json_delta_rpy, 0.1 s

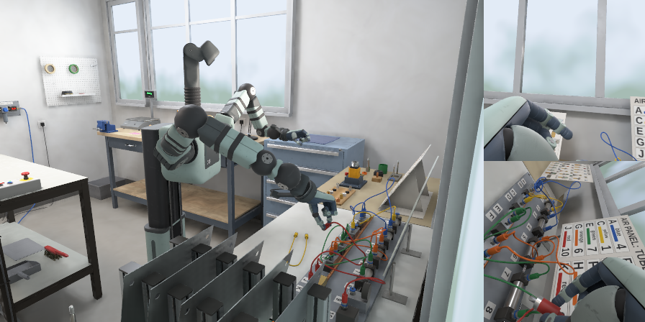R 614 -300 217, 32 -5 -95, 58 80 15, 4, tips 14 26 105, 14 48 105, 6 37 56, -8 35 50. L 446 382 319, 56 -72 -41, -81 -37 -45, 16, tips 13 -19 104, 13 -59 105, 6 -37 62, -8 -34 55. Base. Camera 670 -1214 632, -31 92 -25, 95 32 -1

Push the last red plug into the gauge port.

{"right": {"position": {"x": 12.8, "y": -9.7, "z": -0.4}, "rotation": {"roll": -2.6, "pitch": -2.9, "yaw": 1.4}, "grip": 0.00, "index": {"index_x": 0.3, "index_y": -1.6, "index_z": 0.1}, "middle": {"middle_x": 0.0, "middle_y": 0.0, "middle_z": -0.9}}, "left": {"grip": 0.21}}
